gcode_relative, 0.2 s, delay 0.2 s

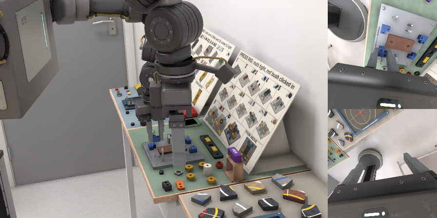R 488 -386 343, 0 0 -100, 0 -100 0, 110. L 410 171 78, 0 0 -100, 96 28 0, 23. Base. Camera 495 -1078 699, -4 92 -39, 100 2 -5

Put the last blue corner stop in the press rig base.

T2 G91 G1 X0.7 Y-1.2 Z-10.4 A0.0 B0.0 C0.0 S0.0
